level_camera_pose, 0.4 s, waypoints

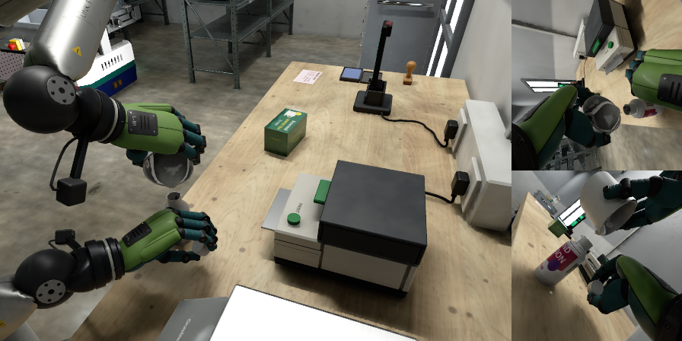R -99 449 401, 64 72 26, 52 -66 55, 22, tips 16 28 124, 22 65 125, 4 65 125, -12 60 121, -27 62 109. L -151 329 481, -10 80 59, -99 0 -17, 70, tips 15 -8 125, 21 -92 126, 4 -92 126, -12 -91 122, -27 -93 108. Camera 502, -1 59 81, 100 1 0
R475612350564572526552434555022t500500500i500500500m500500500r500500500l500500500 L462582370490580559401500483070t500500500i500500500m500500500r500500500l500500500

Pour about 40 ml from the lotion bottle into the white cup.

R475612350564572526552434555007t503528489i499479492m501492497l500501500 L462582370490579561401500483055t503460492i499529498m500509500r500502500l500499500
